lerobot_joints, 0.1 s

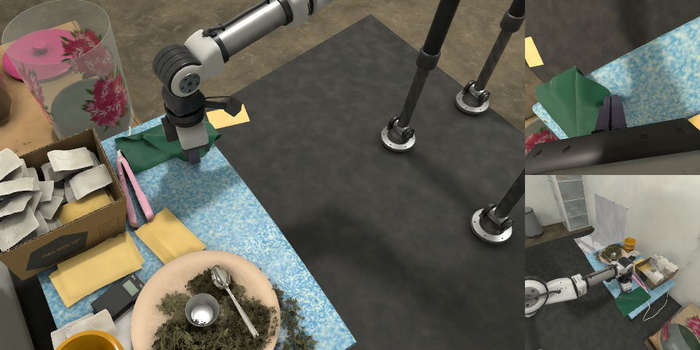R joints 67 37 -79 71 35 -81 16, 711 -202 13, 0 -3 -100, 22 98 -3, 1. Torso joints 403. Camera 902 362 737, -31 -50 -81, -85 53 -1
{"j1.pos": 67.0, "j2.pos": 37.4, "j3.pos": -79.4, "j4.pos": 70.6, "j5.pos": 35.5, "j6.pos": -80.9, "j7.pos": 15.7, "grip.pos": 1, "t1.pos": 402.8}

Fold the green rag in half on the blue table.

{"j1.pos": 66.8, "j2.pos": 37.3, "j3.pos": -79.5, "j4.pos": 70.2, "j5.pos": 35.5, "j6.pos": -80.6, "j7.pos": 15.6, "grip.pos": 0, "t1.pos": 402.6}
